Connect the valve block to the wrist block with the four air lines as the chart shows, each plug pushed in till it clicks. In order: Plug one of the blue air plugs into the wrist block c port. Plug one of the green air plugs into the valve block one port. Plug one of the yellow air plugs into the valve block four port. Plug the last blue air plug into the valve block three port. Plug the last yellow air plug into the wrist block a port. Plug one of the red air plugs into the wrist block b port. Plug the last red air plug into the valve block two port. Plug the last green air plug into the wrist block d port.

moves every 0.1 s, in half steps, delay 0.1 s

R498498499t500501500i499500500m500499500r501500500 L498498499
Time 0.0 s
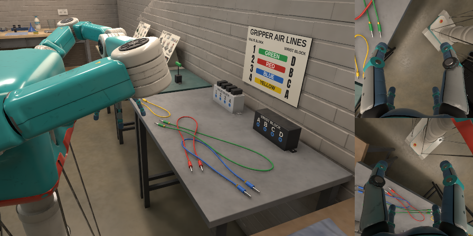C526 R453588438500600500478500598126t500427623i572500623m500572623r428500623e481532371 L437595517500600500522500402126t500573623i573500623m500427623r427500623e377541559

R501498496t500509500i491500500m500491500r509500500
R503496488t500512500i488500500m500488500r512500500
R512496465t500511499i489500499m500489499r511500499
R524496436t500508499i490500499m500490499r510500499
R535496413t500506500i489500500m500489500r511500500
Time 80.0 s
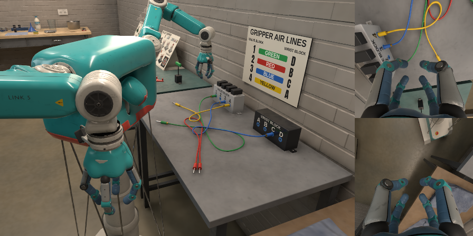C526 R467590347499600500600501505036t500475624i525500623m500525623r475500623e396533340 L532603594498600505447503415037t500525623i525500623m500475623r475500623e471520610

L479496506498448500500e482494496
L481496506500456500500e484496499
L488496505500466500500
L491498505500476500500
L494498503500486500500
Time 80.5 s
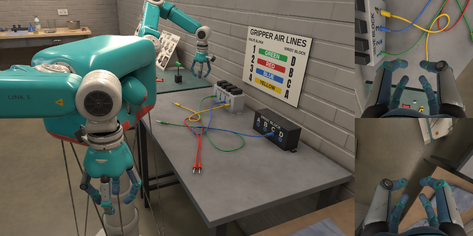C526 R467590347499600500600501505036t500475624i525500623m500525623r475500623e396533340 L528603595497600503486502401037t500525623i525500623m500475623r475500623e466517609

hold
hold
L500496500500500500500
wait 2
B500500501
B500500511
L498498500 B500500528
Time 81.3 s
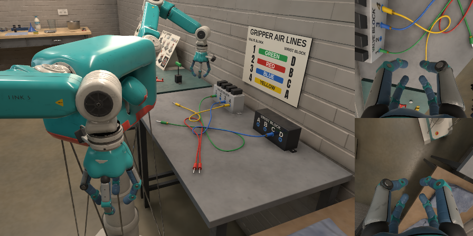C526 R468590347499600500600501505036t500475624i525500623m500525623r475500623e396533340 L527603596497600503491503400037t500525623i525500623m500475623r475500623e466517609

R500496502 L496498502 B500500544
B500501549
R502498500 B500502542
B500503526
hold
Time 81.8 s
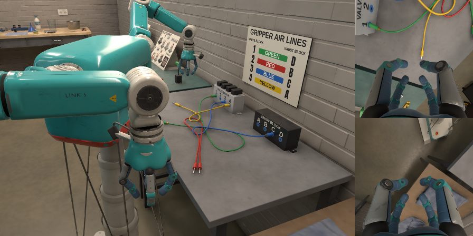C526 R486590353499600500598501519036t500475624i525500623m500525623r475500623e414533336 L510603607496600502505502400037t500525623i525500623m500475623r475500623e448517612

R496496499 L500496498
L500496500
hold
hold
B500500500
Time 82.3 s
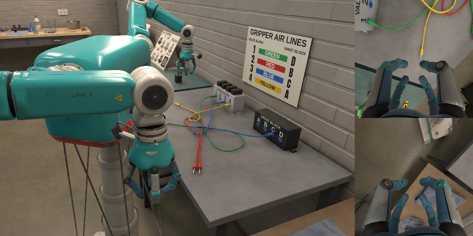C526 R486590353499600500598501519036t500475624i525500623m500525623r475500623e416533335 L509603607496600502506503400037t500525623i525500623m500475623r475500623e446517612

E510500
E535500
E566500
E589500
E592500
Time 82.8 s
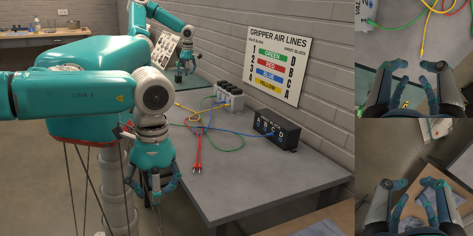C526 R487590353499600500598501519036t500475624i525500623m500525623r475500623e417533335 L509603607496600502506503400037t500525623i525500623m500475623r475500623e446517612

E573500
hold
hold
hold
hold
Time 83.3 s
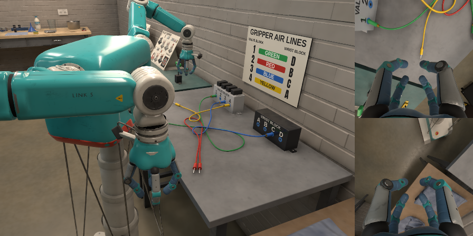C526 R486590353499600500598501519036t500475624i525500623m500525623r475500623e417533335 L509603607496600502506503400037t500525623i525500623m500475623r475500623e446517612

hold
hold
hold
L491498498
L484504494500502500500
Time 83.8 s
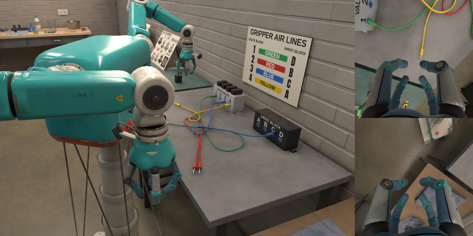C526 R486590353499600500598501520036t500475624i525500623m500525623r475500623e417533335 L509603607496600502506503400037t500525623i525500623m500475623r475500623e446517612

L475524492500504500500
L470550489498506499500
L467576489500506497500
L468592491501506498500
L475586492500504500500
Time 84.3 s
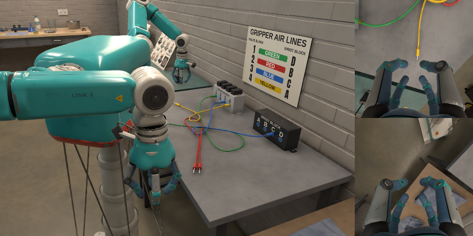C526 R486590353499600500598501520036t500475624i525500623m500525623r475500623e417533335 L501616605497600503501503400037t500525623i525500623m500475623r475500623e447516612

R500498500 L481568494
L488542495498502499500
L494518498
L498504499
hold
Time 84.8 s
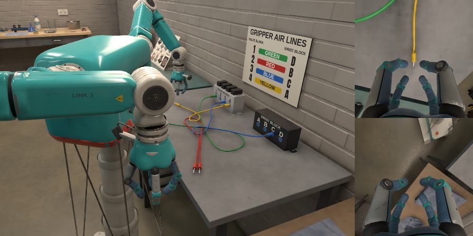C526 R486590353499600500598501520036t500475624i525500623m500525623r475500623e417533335 L498630604498600502499502400037t500525623i525500623m500475623r475500623e455520614

L500496500
hold
hold
hold
hold
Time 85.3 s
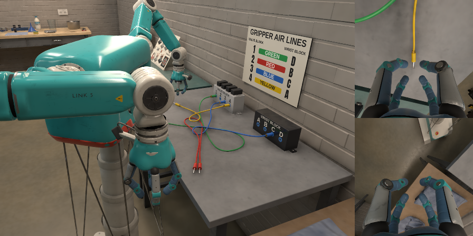C526 R486590353499600500598501519036t500475624i525500623m500525623r475500623e417533335 L498630604498600502499502400037t500525623i525500623m500475623r475500623e455520615

hold
hold
L504506498
L508518494
L511534491
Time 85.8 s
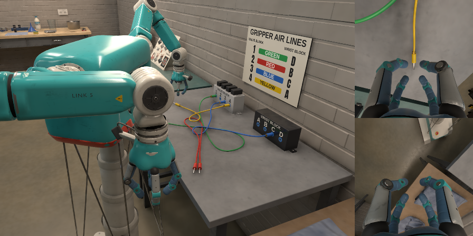C526 R486590353499600500598501520036t500475624i525500623m500525623r475500623e417533335 L499632603498600502499502400037t500525623i525500623m500475623r475500623e457522615

L514548491
L512558489503500500500
L508560491
L502548494500500500500
L498532499
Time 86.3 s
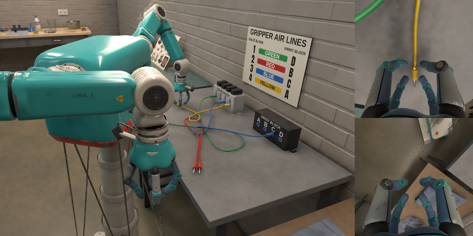C526 R487590353499600500598501519036t500475624i525500623m500525623r475500623e417533335 L501646601497600503499503400037t500525623i525500623m500475623r475500623e467531619

L497514500
L499504502
hold
hold
L499500502t500497501i497500501m500504500r505500500
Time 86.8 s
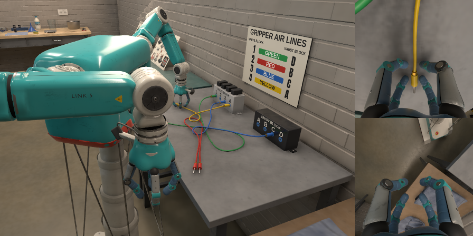C526 R486590353499600500598501519036t500475624i525500623m500525623r475500623e417533335 L502649600498600502499502400036t500524623i524500623m500475623r475500623e470534619

Lt500489501i489500501m500512500r512500500
Lt500489500i489500500m500512500r512500500
L497500503t500494499i494500499m500505499r505500499
Lt500489493i482500490m500519489r519500489
Lt500476484i467500475m500536473r536500473
